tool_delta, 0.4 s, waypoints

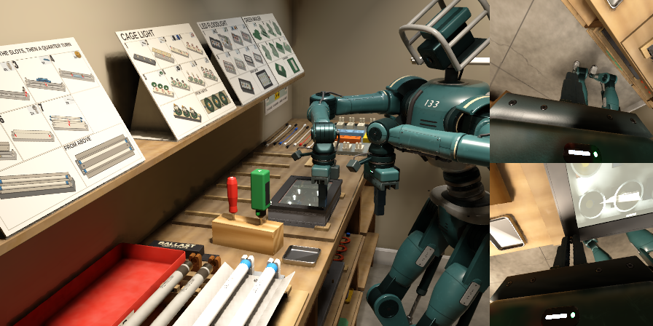R 214 580 1514, 0 100 0, 32 0 95, 8. L 333 534 1328, 1 100 0, -19 1 98, 0. Base. Camera 675, -1 29 96, 100 2 0

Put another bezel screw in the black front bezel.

R502502503500500500492 L500500500 B500500500
